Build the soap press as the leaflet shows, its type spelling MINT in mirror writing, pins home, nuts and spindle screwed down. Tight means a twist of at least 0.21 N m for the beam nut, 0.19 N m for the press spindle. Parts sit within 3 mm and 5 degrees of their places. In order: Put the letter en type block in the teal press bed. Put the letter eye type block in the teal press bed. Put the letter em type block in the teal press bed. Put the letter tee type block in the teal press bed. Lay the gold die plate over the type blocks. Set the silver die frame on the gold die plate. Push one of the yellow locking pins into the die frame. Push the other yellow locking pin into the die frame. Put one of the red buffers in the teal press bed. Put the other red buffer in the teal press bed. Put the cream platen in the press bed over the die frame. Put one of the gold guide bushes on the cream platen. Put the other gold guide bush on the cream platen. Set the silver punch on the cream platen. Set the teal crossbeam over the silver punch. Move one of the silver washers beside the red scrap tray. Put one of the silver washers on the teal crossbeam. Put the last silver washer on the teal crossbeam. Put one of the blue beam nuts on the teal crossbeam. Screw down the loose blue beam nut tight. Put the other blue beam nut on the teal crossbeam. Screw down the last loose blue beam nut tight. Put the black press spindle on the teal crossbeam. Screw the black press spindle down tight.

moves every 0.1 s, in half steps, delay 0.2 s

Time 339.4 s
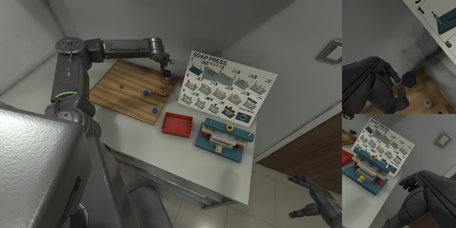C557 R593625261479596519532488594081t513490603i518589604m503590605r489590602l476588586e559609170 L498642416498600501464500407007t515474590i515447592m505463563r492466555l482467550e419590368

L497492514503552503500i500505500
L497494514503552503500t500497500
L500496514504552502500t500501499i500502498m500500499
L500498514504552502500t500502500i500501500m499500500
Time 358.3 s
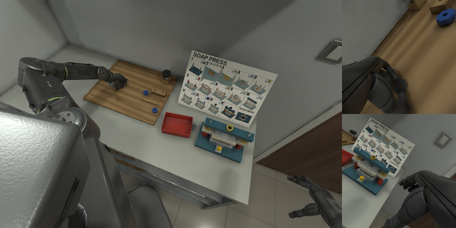C557 R593625261479596519532488594081t513490603i518589604m503590605r489590602l476588586e559609171 L431686422500600500439500421014t514479590i514442590m505463561r492467554l482467549e390597351

Lr500500498l500500498
Lt501496500m500500497r500500498l500500498
L499502499500498500500t501496499i501504499r500500498
Lm500500497r500499498l500499498
hold
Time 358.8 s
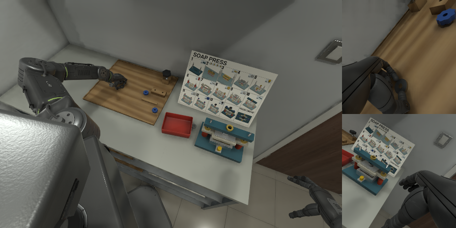C557 R593625261479596519532488594081t513490603i518589604m503590605r489590602l476588586e559609171 L431686422500600500439500421013t514478590i514443591m505463557r492467551l482467546e390598351

hold
hold
L499496499m500499499r500499499
L499492499
L500486497
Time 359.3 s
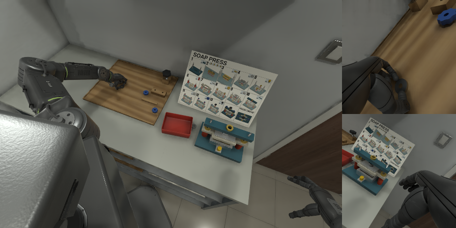C557 R593625261479596519532488594081t513490603i518589604m503590605r489590602l476588586e559609171 L431686422500600500439500420013t514478590i515443591m505463555r492466549l482466544e391597351

L500478497
L500474497
L499474499
L499480499
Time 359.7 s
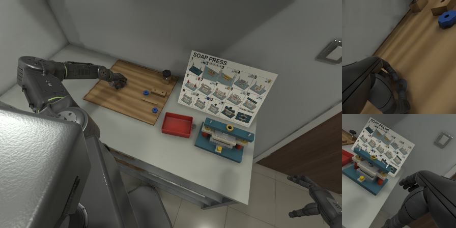C557 R593625262479596519532489594081t513490603i518589604m503590605r489590602l476588586e559609171 L431685422500600500439500421013t514478590i515443591m505462554r492465549l482466544e390596351

hold
hold
hold
hold
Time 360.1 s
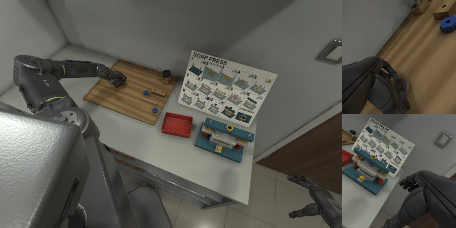C557 R593625261479596519532488594081t513490603i518589604m503590605r489590602l476588586e559609171 L431681422500600500439500421013t514478590i515443591m505462554r492465549l482466544e389595350

hold
L504492493500502500500
L509484486
L520476475500504500500
L531470463501508499500
L545464449501510499500
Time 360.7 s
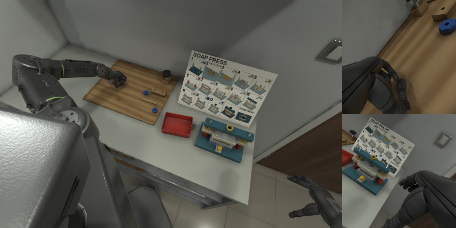C557 R593625261479596519532488594081t513490603i518589604m503590605r489590602l476588586e559609171 L432680421500600500439500421013t514478590i515443591m505462554r492465549l482466544e389594350

L555460439500512500500
L562462432500512500500
L570464428500514500500e492476488
L574470424500514500500e486496486
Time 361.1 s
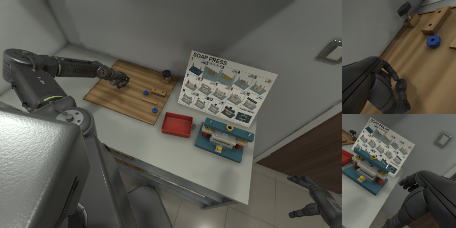C557 R593625261479596519532488594081t513490603i518589604m503590605r489590602l476588586e559609171 L439675414500600500435500424013t514478590i515443591m505462554r492465549l482466544e387588349

L577474424499512499500
L577478427499510499500
L575486428499508499500
L575496425
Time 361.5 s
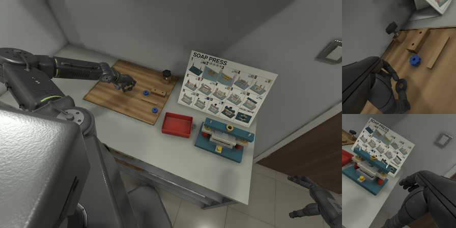C557 R593625261479596519532488594081t513490603i518589604m503590605r489590602l476588586e559609171 L450671402500600500430500429013t514478590i515443591m505462554r492465549l482466544e385586346

L571506421500500500500
L566514418500494500500
L560520418501488499500e510542510
L553526416500486497500e515544513
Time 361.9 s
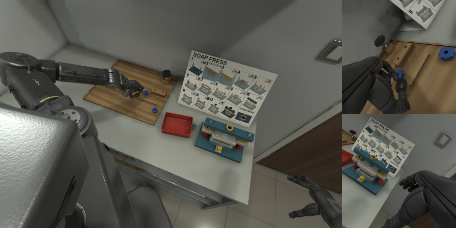C557 R593625261479596519532488594081t513490603i518589604m503590605r489590602l476588586e559609171 L461670391499600500428499430013t514478590i515443591m505462554r492465549l482466544e385589346

L547530419500484497500e525534523
L541530422499484499500e535518533
L536528430500486500500e546506542
L524526447500488500500e543498539
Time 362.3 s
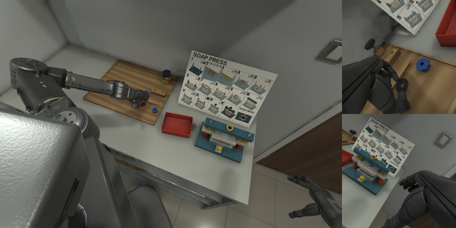C557 R593625261479596519532488594081t513490603i518589604m503590605r489590602l476588586e559609171 L470675378500600500434500425013t514478590i515444591m505462554r492465549l482466544e387596348

L515524464e537494533
L508516479
L503508489
hold
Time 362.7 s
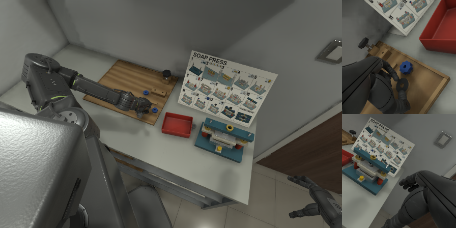C557 R593625261479596519532488594081t513490603i518589604m503590605r489590602l476588586e559609171 L474679370500600500439500421013t514478590i515444591m505462554r492465549l482466544e393596354

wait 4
L499500499
hold
hold
L497500500
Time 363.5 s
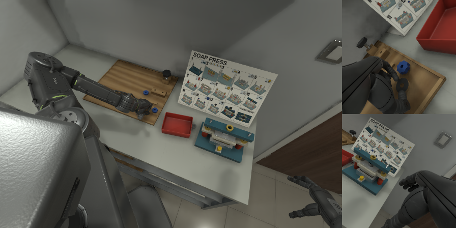C557 R593625261479596519532488594081t513490603i518589604m503590605r489590602l476588586e559609171 L474680369500600500439500421013t514478590i515444591m505462554r492465549l482466544e395596355

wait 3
L500498520500496500500
L500500541501492499500i500503499m500500501e512488513
L501500565501490499500t501497500l500500501e524486519
L502502581500488500500m500501502r500500501
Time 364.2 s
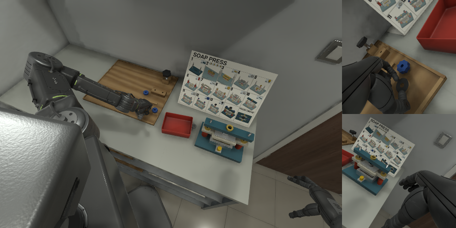C557 R593625261479596519532488594081t513490603i518589604m503590605r489590602l476588586e559609171 L474680370500600500439500421013t514478590i515444591m505462554r492465549l482466544e395596355

L504500588500486500500t500498499
L504498588501486501500i500502500m500500502r500500501l501501501
L504500576503488500500r500500501
L501506562503490500500
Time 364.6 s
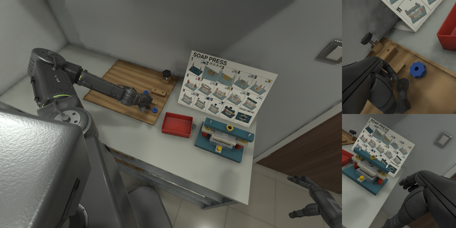C557 R593625261479596519532488594081t513490603i518589604m503590605r489590602l476588586e559609171 L474681381500600499444500417012t515478591i514444591m505463556r492465549l482466545e399594358

L500514541m500500501r500500501l500500501
L499518523t500498500
L500514508
hold
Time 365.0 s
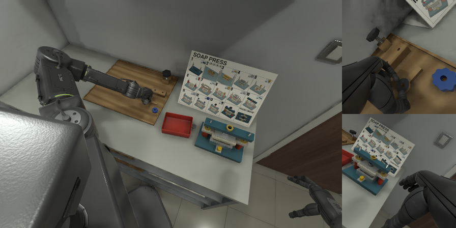C557 R593625261479596519532488594081t513490603i518589604m503590605r489590602l476588586e559609171 L475682392500600500449500414012t514478590i514444592m505463557r492465550l482467546e402594360

Lt500498499
Li500501500
hold
hold
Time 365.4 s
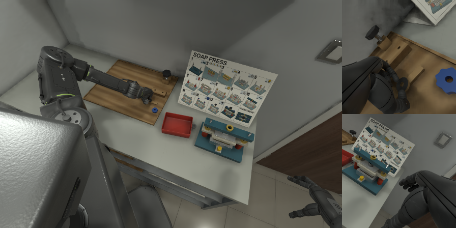C557 R593625261479596519532488594081t513490603i518589604m503590605r489590602l476588586e559609171 L475684394500600500449500414010t514477590i515445591m505463557r492465551l482466546e404594361

Lm500500501r500501501l500500501
Lt500504501i500496501m500501503r500501502
Lt499507501i499491501m500501504r500501504l500501503
Lt499509502i499490501m500500504
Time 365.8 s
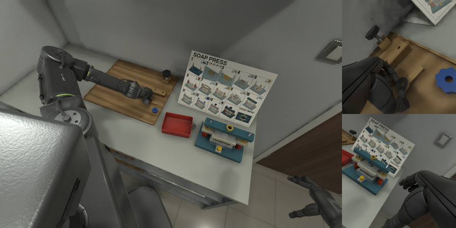C557 R593625261479596519532488594081t513490603i518589604m503590605r489590602l476588586e559609171 L475684393500600501449500414009t514476590i515446591m505463558r492466552l482466547e404594361

L499500499t499506500i499493500
Ll500500501
hold
hold
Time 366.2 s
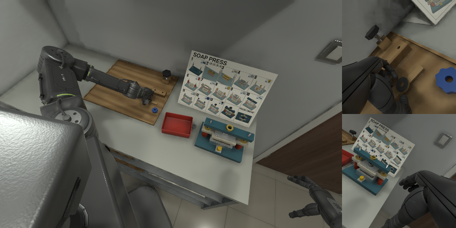C557 R593625261479596519532488594081t513490603i518589604m503590605r489590602l476588586e559609171 L475684394500600500449500414023t513485591i514436591m505463562r492466555l482467549e404594361

L499496499
L499492499
L499482499
L500468497
L500458497
L500450500
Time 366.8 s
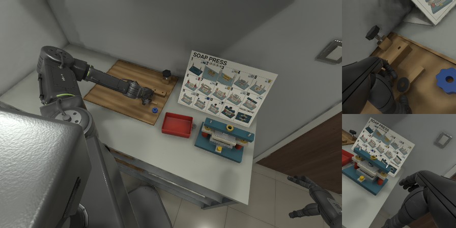C557 R593625261479596519532488594081t513490603i518589604m503590605r489590602l476588586e559609171 L475683394500600501449500414024t513486591i514435591m505463562r492466555l482467550e403594361

L499456501
hold
L499484499
hold
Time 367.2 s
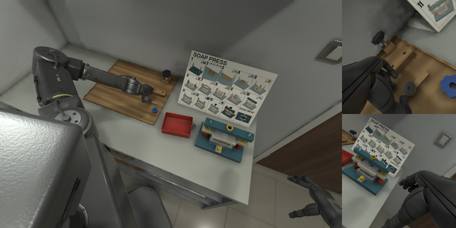C557 R593625261479596519532488594081t513490603i518589604m503590605r489590602l476588586e559609171 L475676394500600501449500414024t513486591i514435591m505463562r492466555l482467550e400593359

hold
L499498499
hold
Lt500501501i500499502
Lt501504506i500494508m499499509
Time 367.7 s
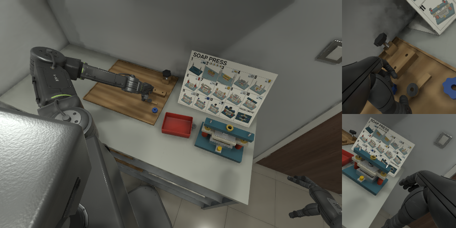C557 R593625261479596519532488594081t513490603i518589604m503590605r489590602l476588586e559609171 L475675394500600501449500414024t513486591i514435591m505463562r492466555l482467550e399593358

Lt502512512i502485513m499489528
Lt501519511i504481510m499463539
Lt500520506i506485504m501452531
Lt499513501m501461514
Lt498505500i503497500m501478502
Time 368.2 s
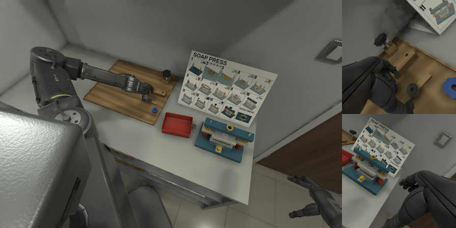C557 R593625261479596519532488594081t513490603i518589604m503590605r489590602l476588586e559609171 L475675394500600500449500414050t515498602i515419604m504452592r492466555l482467550e399593358

Lt499501500
hold
L500500497t500495501i500508501m500506500
L500502497t500490501i500512501m500512500
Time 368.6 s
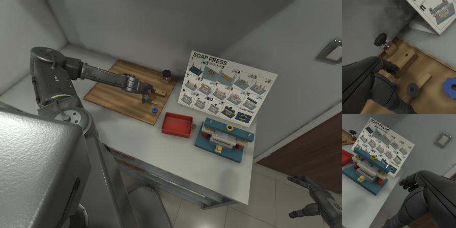C557 R593625261479596519532488594081t513490603i518589604m503590605r489590602l476588586e559609171 L475675394500600500449500414081t513510603i520411604m505411606r492466555l482467550e399593358

L500506497t500488501i500510500m500511500
L500510497t499488500m500511500
L502516496t499489500i500506499m500512500
L503522494t500489500i500510500m500512500
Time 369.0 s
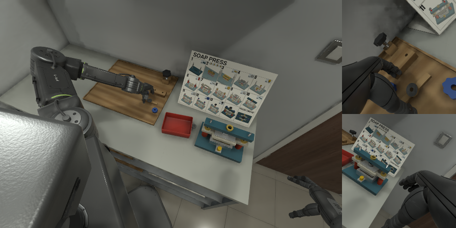C557 R593625261479596519532488594081t513490603i518589604m503590605r489590602l476588586e559609171 L475675394500600501449500414066t513501605i520424606m505421606r492466555l482467550e399593359

L504526496t500497500i500501500m500501500
L504526496t501493499i500503500m500502499r500500499l501500499
L504524496499500499500t500498500i500504500m500503500r500500501l501500500
L503520494t500498500i500504500m500504500
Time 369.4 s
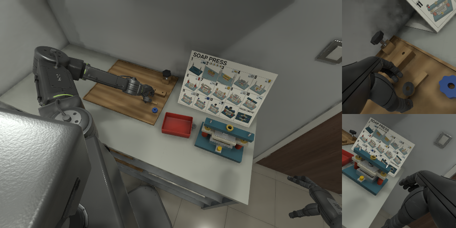C557 R593625261479596519532488594081t513490603i518589604m503590605r489590602l476588586e559609171 L476678393500600500449500414045t513489605i520431606m505433606r492466555l482467550e401593360

L501514499i500500499m500501500r500500501
Lt500494499i500502499m500502499r500500499
Lt500499500i500502500m500501500r499500500
L500500497t500497500m500503500r500500499
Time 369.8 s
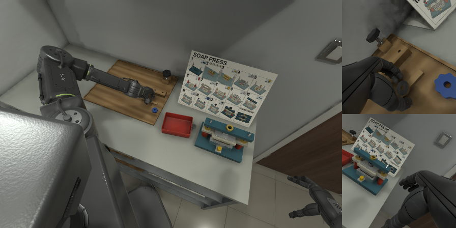C557 R593625261479596519532488594081t513490603i518589604m503590605r489590602l476588586e559609171 L477682393500600500449500414040t513487605i520434605m505435605r492466556l483467550e404594361

Lt500503500m500499500r500500501
Lt500502500m500499500r500500501
Lr500500501
Lt500494500i500506500m500506500r500500499
L497498497t500488500i500511500m500512500r500500499
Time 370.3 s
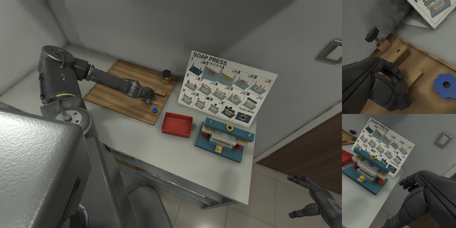C557 R593625261479596519532488594081t513490603i518589604m503590605r489590602l476588586e559609171 L477682393500600500449500414038t513485604i520435605m505435605r492466556l483467550e404594362

Li500512500m500512500
Lt500497499i500502499m500501499
Lt500493498i499501499m500501498r500499498l500500498
Lt501488497i499502499m500503498r500500497
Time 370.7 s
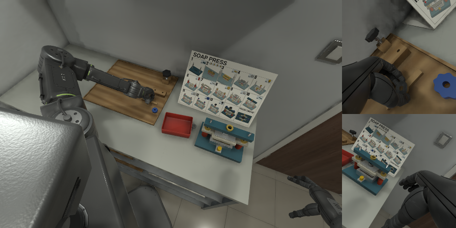C557 R593625261479596519532488594081t513490603i518589604m503590605r489590602l476588586e559609171 L477682393500600500449500414022t513479605i520445606m505444606r492466555l483467550e404594362

Lt501490497
Lt501490497i500506498m500507498r500500498l501500498
Lr500500498
Lr500500498l501500498
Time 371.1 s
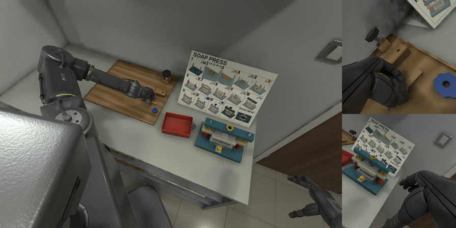C557 R593625261479596519532488594081t513490603i518589604m503590605r489590602l476588586e559609171 L477682393500600500449500414022t513477604i520443605m505442605r492466553l482467548e404594361

Lt501489498i499505499r500500498l500500498
hold
Lr500500498l500500498
hold
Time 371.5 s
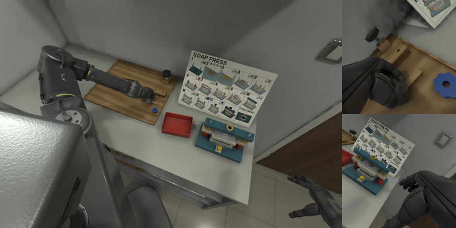C557 R593625261479596519532488594081t513490603i518589604m503590605r489590602l476588586e559609171 L477682393500600500449500414021t513478604i520444605m505443605r492466550l483467545e404594361

hold
L503488497r500499499l500499499
L509478492500502500500
L530466482500510500500
L553460469500518500500
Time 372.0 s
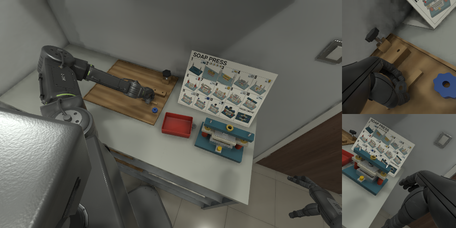C557 R593625261479596519532488594081t513490603i518589604m503590605r489590602l476588586e559609171 L477682393500600500449500414021t513477604i520444605m505443605r492466549l482467544e404594361

L582454452501528501500r499499499l500499500
L603450443501534501500
L616446439499536501500
L622444442499534501500
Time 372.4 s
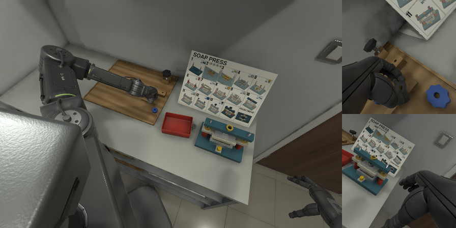C557 R593625261479596519532488594081t513490603i518589604m503590605r489590602l476588586e559609171 L484677389500600500443500418021t513477604i520444605m505443605r492465548l482466543e405594362

L624444445500532500500
L624444448500526500500e594496535
L626444449500522500500e607492531
L626444452500516500500e614486527
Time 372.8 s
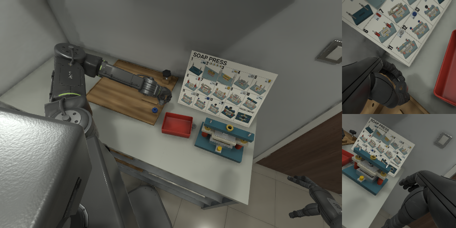C557 R593625261479596519532488594081t513490603i518589604m503590605r489590602l476588586e559609171 L502669380499600500429499430021t513477604i520444605m505443605r491465547l482465543e416594367

L627444451e620482521
L626444449e624480514
L624444445500498500500e631478505
L623444441500494500500
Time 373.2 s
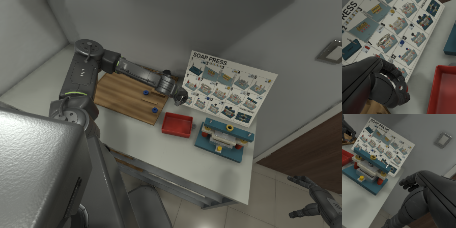C557 R593625261479596519532488594081t513490603i518589604m503590605r489590602l476588586e559609171 L522660373499600500422499437021t513477604i520444605m505443605r491465547l482465543e432593371

L623444435500488500500
L621448429500484500500
L619452422500480500500e647478462
L617458417501476499500e653458446
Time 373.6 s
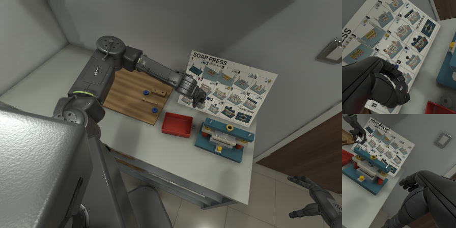C557 R593625261479596519532488594081t513490603i518589604m503590605r489590602l476588586e559609170 L541652364498600499423498436021t513477604i520444605m505443605r491465547l482465543e453589371

L615462409501472499500e653442429
L611466405501470499500e655430408
L608468402501468499500e648428389
L606472402501466499500e640436372
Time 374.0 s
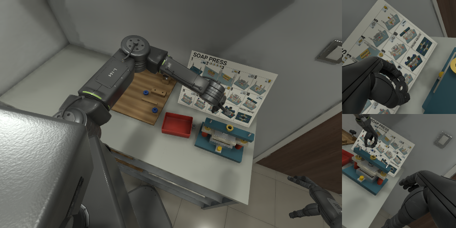C557 R593625261479596519532488594081t513490603i518589604m503590605r489590602l476588586e559609170 L560646352498600499432498427021t513477604i520444605m505443605r491465547l482465543e476584364

L601474401501466499500e629464366
L596478400501466499500e615484360
L583484407501468499500e597502367
L570492420501474499500e576516380
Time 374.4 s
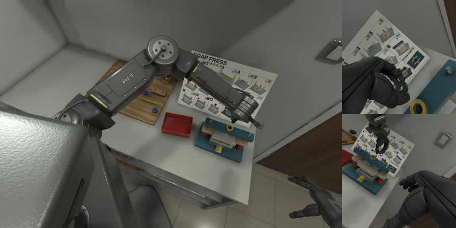C557 R593625261479596519532488594081t513490603i518589604m503590605r489590602l476588586e559609170 L577642336497600499446498416021t513477604i520444605m505443605r491465547l482465543e498574346

L547506445501482499500
L526516467500488497500
L509516486t500489497i500504499r500499499
hold
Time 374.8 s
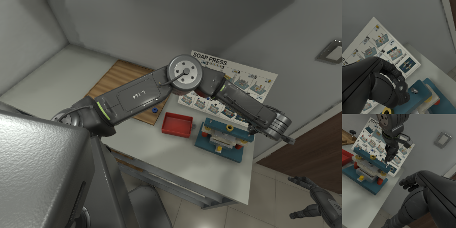C557 R594625261479596519532488594081t513490603i518589604m503590605r489590602l476588586e559609170 L589640323497600499459498409021t513477604i520444605m505443605r491465547l482465543e511575327

hold
hold
hold
hold
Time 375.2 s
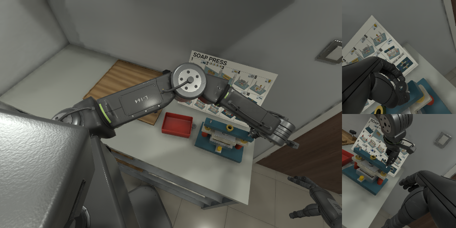C557 R593625261479596519532488594081t513490603i518589604m503590605r489590602l476588586e559609170 L591642321498600499462498407021t513477604i521444605m505443605r491464547l482465543e512577324

hold
L494500503
L494498503
L494498503
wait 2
